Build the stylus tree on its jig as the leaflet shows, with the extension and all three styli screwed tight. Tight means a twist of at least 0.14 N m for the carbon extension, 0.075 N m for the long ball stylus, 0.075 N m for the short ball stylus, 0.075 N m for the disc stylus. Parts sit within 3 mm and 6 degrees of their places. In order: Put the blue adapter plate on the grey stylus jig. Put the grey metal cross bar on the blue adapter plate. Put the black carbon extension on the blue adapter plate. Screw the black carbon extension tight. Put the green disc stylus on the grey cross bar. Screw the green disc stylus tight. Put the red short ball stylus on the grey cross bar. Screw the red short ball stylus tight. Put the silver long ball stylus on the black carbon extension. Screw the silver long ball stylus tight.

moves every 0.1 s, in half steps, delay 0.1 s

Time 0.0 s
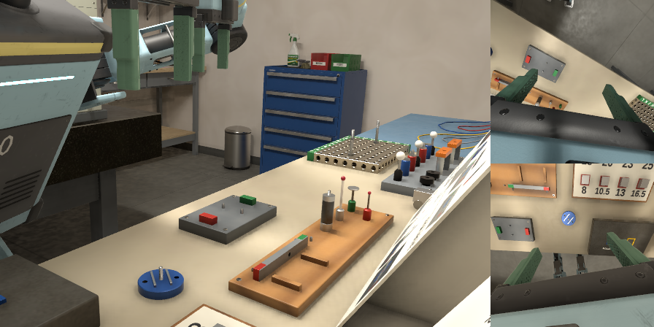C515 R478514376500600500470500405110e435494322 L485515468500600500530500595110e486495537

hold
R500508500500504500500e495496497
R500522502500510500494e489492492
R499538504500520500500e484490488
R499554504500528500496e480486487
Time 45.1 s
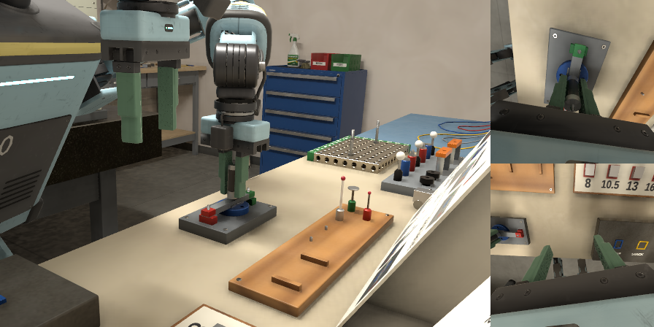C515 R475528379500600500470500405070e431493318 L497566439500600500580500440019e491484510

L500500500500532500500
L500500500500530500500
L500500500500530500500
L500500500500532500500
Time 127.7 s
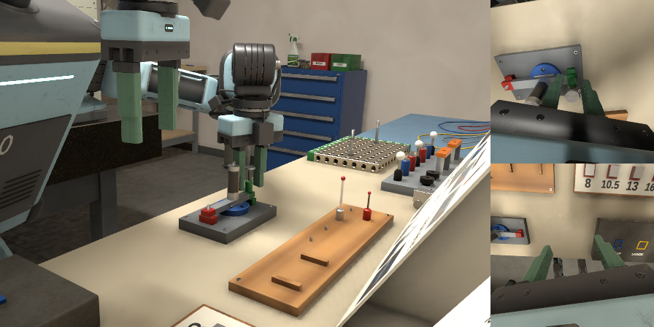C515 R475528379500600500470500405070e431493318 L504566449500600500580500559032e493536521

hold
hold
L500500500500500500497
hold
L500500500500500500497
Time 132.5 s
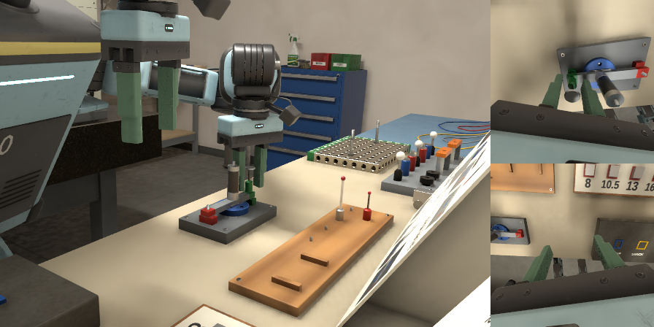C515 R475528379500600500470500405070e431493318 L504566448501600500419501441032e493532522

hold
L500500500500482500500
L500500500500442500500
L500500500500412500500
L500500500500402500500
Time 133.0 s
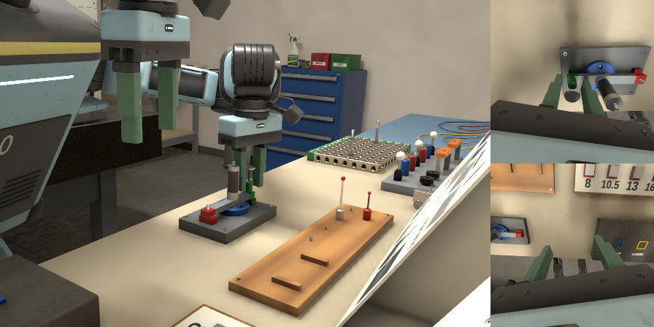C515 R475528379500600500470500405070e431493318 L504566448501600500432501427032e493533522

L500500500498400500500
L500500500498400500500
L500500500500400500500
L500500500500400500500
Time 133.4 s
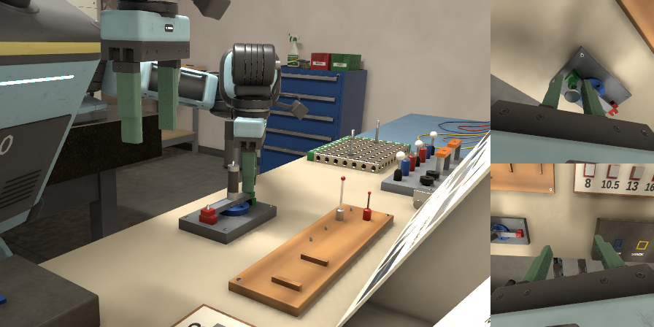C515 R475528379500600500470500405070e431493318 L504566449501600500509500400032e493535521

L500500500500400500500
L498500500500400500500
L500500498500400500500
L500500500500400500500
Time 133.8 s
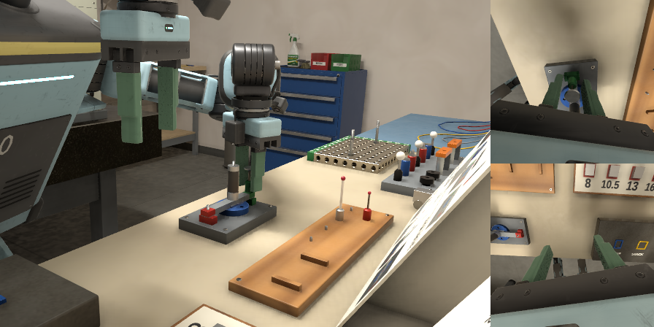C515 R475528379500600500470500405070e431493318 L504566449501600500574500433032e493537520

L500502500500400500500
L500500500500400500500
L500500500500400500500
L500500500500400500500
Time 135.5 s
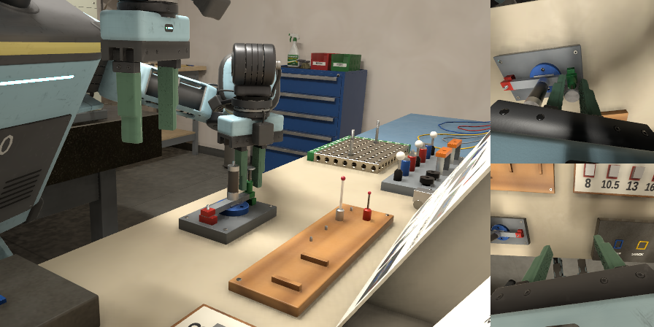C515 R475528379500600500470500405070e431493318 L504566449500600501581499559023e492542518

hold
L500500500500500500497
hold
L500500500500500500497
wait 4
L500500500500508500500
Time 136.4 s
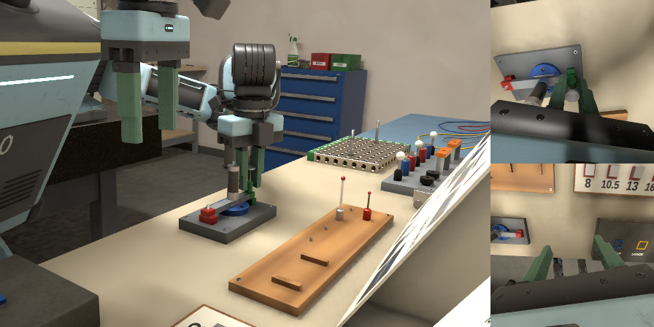C515 R475528379500600500470500405070e431493318 L504566449500600501581499559020e492542518

L500500500500538500500
L500500500500566500500
L500500500500578500500
L500500500500580500500
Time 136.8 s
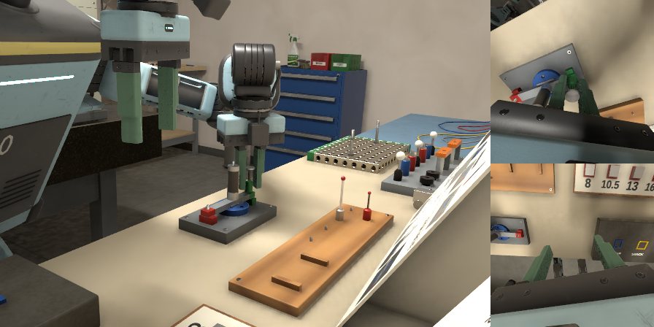C515 R475528379500600500470500405070e431493318 L504566449500600500598499521020e492541518

L498500500500580500500
L498500500500582500500
L500500500500580500500
L500500500502580500500
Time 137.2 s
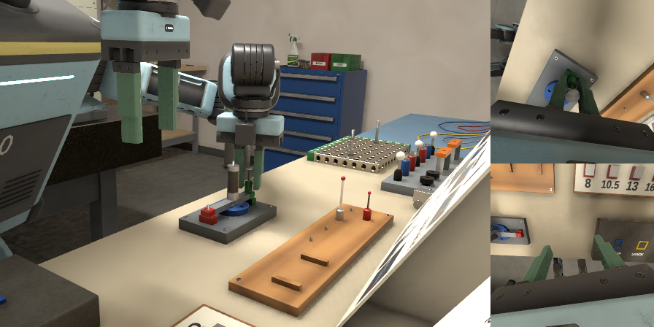C515 R475528379500600500470500405070e431493318 L504566449501600500592499462020e492539520

L500500500502580500500
L500500500500582500500
L500500500500582500500
L500500500500582500500
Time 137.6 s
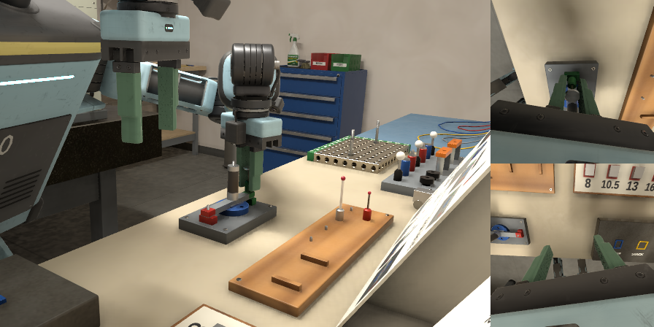C515 R475528379500600500470500405070e431493318 L504566449501600500561499421020e493538520

L500500500502582500500
L500500502502580500500
L498500502500572500500
L498500500500544500500
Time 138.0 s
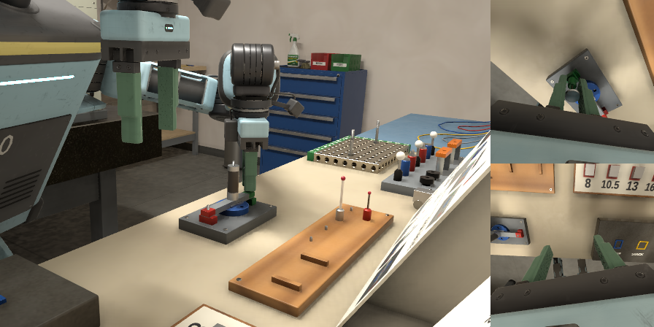C515 R475528379500600500470500405070e431493318 L504566449501600500499500400020e493537521

L500500500
hold
hold
L500500500500500500512e499512492
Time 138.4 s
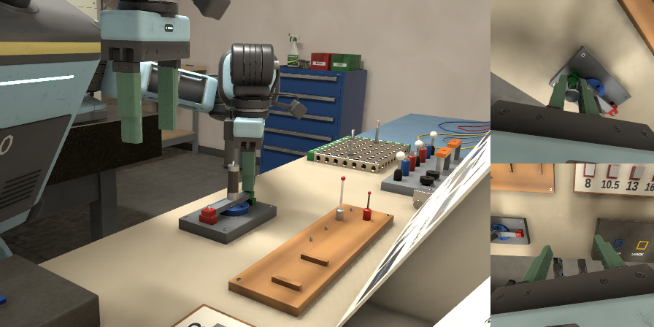C515 R475528379500600500470500405070e431493318 L504566449501600500493500400020e493536521

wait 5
L500500500500500500497
hold
hold
hold
hold
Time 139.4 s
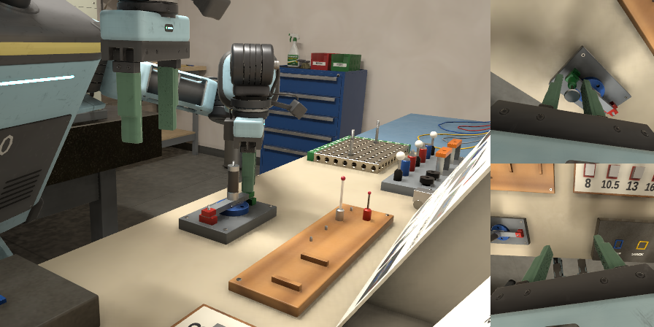C515 R475528379500600500470500405070e431493318 L504566449501600500493500400032e493538520

hold
L500500500500500500497
hold
L500500500500500500497
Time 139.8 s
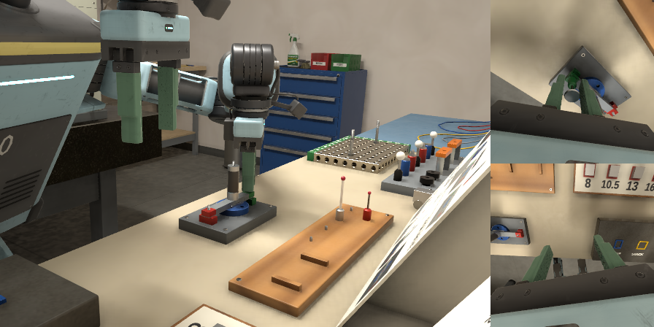C515 R475528379500600500470500405070e431493318 L504566449501600500493500400025e493538520

hold
L500500500500500500497
hold
L500500500500500500497
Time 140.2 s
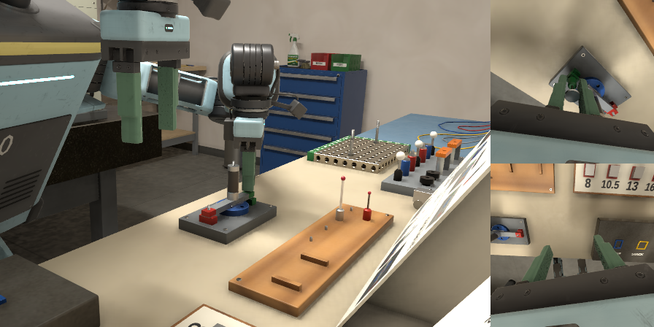C515 R475528379500600500470500405070e431493318 L504566449501600500493500400020e493538520

hold
L500500500500500500497
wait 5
L500500500500502500500
L500500500500514500500
L500500500500526500500
L500500500500530500500
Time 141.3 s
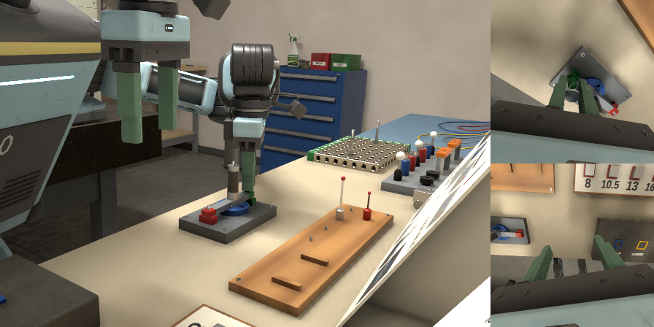C515 R475528379500600500470500405070e431493318 L504566449501600500488500401020e493538520

L500500500500530500500
L500500500500532500500
L500500500500532500500
L500500500500530500500
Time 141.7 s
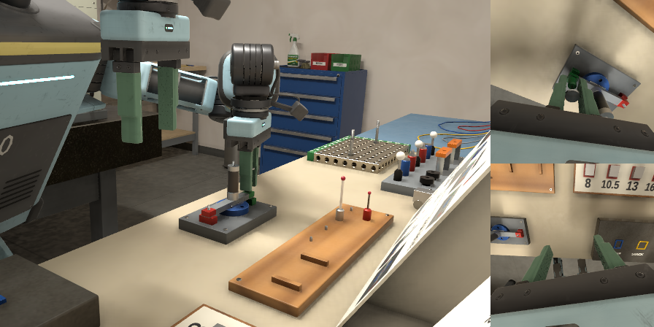C515 R475528379500600500470500405070e431493318 L504566449501600500463500407020e493537521

L500500500500530500500
L500500500502530500500
L500500500502530500500
L500500500500530500500
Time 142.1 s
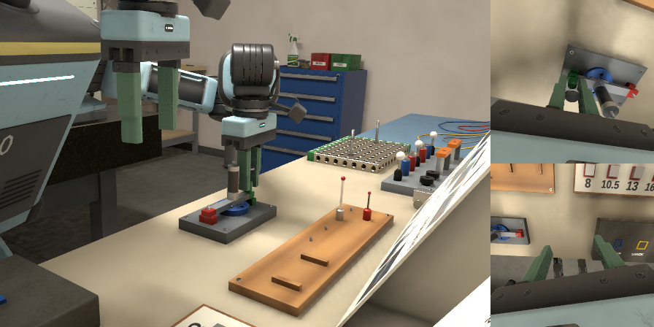C515 R475528379500600500470500405070e431493318 L504566449501600500443501418020e493537521

L500500500500532500500
L500500500500532500500
L500500500500530500500
L500500500500526500500
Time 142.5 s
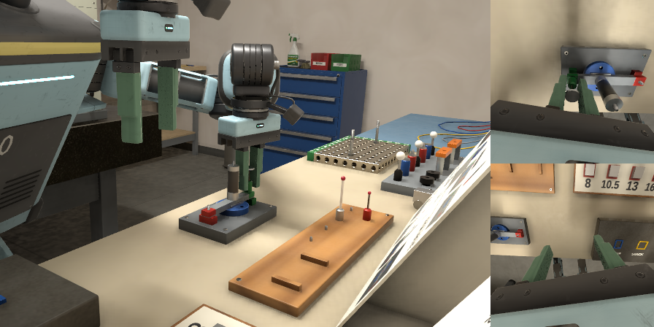C515 R475528379500600500470500405070e431493318 L504566449501600500425501433020e493536521

L500500500500516500500
L500500500500506500500
hold
hold
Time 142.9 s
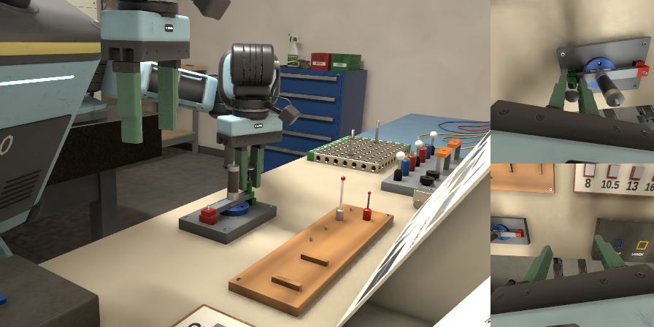C515 R475528379500600500470500405070e431493318 L504566449501600500419501441020e493536521

L500500500500500500512
hold
hold
hold
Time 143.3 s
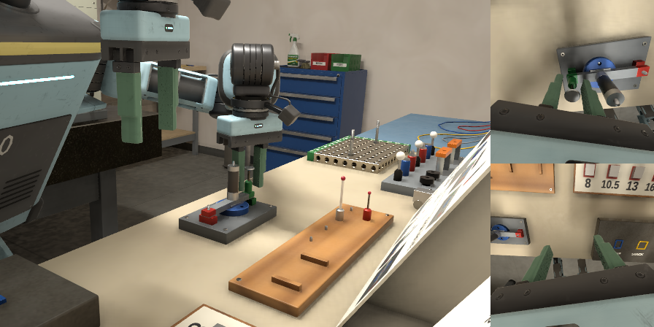C515 R475528379500600500470500405070e431493318 L504566449501600500419501441032e493536521

hold
L500500500500490500500
L500500500500454500500
L500500500500420500500
L500500500498404500500
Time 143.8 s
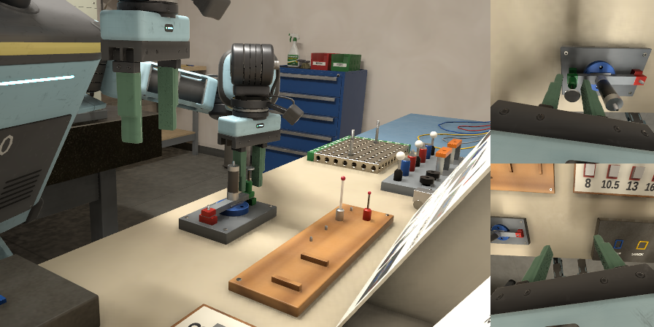C515 R475528379500600500470500405070e431493318 L504566449501600500441501419032e493537521

L500500500498400500500
L500500500500400500500
L500500500500400500500
L500502500500400500500
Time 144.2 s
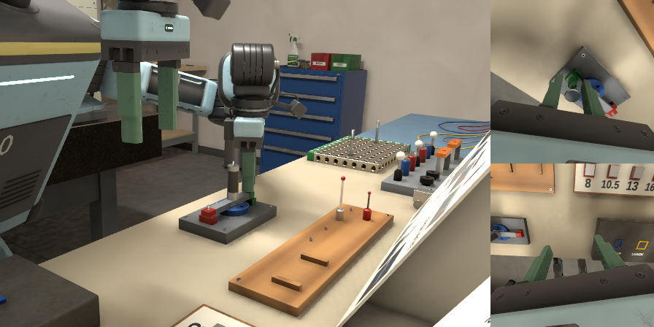C515 R475528379500600500470500405070e431493318 L504566449501600500512500401032e492539520

L500500500500400500500
L500500500500400500500
L500500500500400500500
L500500500498400500500
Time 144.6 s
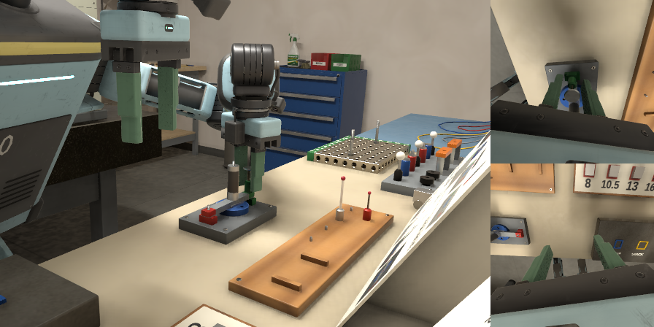C515 R475528379500600500470500405070e431493318 L504566449501600501577500436032e492542518

L500500498498400500500
L500500500500400500500
L500500500500402500500
L500500500500400500500
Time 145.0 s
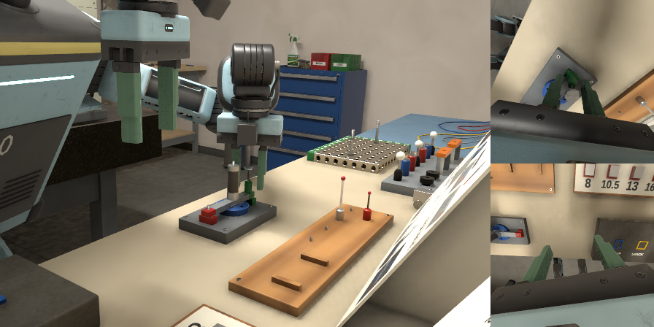C515 R475528379500600500470500405070e431493318 L504566449501600500600499505032e492544517

L498500500500400500500
L498500500498416500500
L500500500498454500500
L502500500500486500500
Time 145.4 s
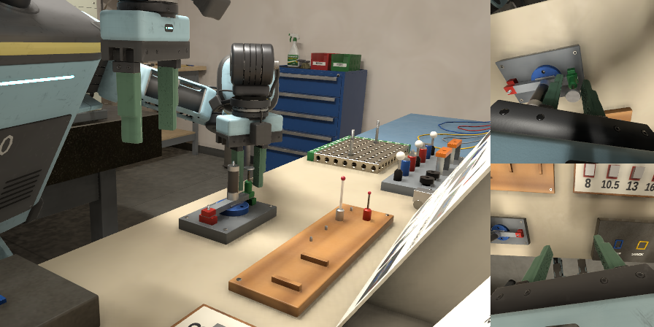C515 R475528379500600500470500405070e431493318 L504566449501600500581500558032e491544518

L500500500
hold
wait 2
L500500502500500500497
hold
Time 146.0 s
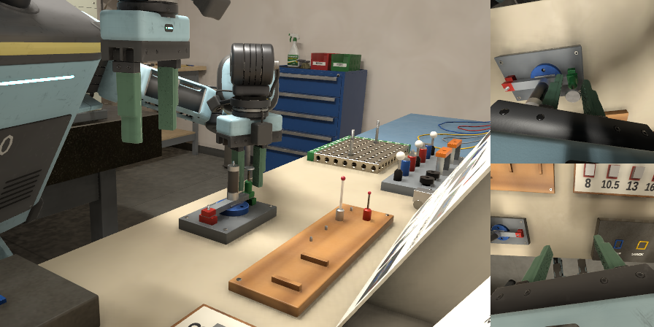C515 R475528379500600500470500405070e431493318 L504566449501600500581499559032e492544518

L500500500
L500500500500500500497
hold
L500500500500500500497
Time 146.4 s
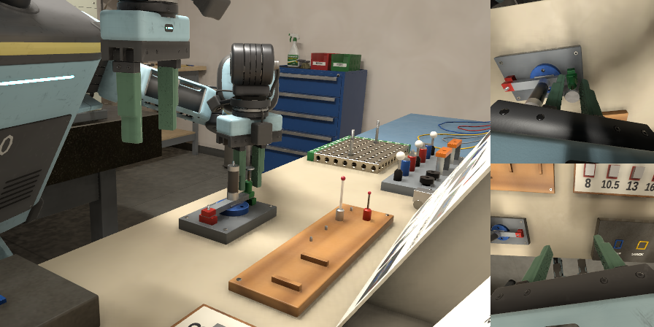C515 R475528379500600500470500405070e431493318 L504566449501600500581499559026e491544518

hold
L500500500500500500497
hold
L500500500500500500497
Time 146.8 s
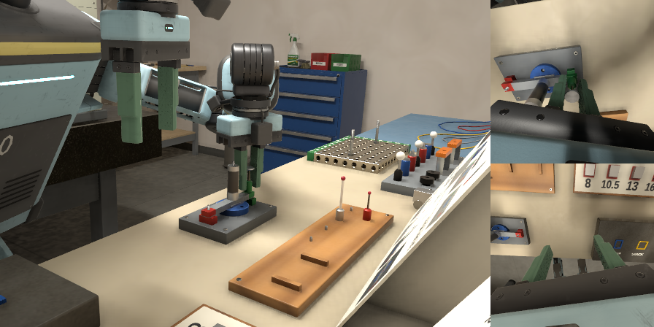C515 R475528379500600500470500405070e431493318 L504566449501600500581499559020e491544518

hold
L500500500500500500497
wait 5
L500500500500512500500
L500500500500544500500
L502500500500570500500
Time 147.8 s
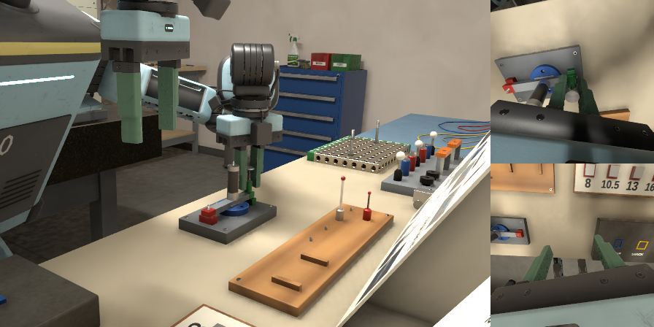C515 R475528379500600500470500405070e431493318 L504566449501600500588499547020e492543518

L502500500502578500500
L500500500502578500500
L500500500500580500500
L500500500500582500500
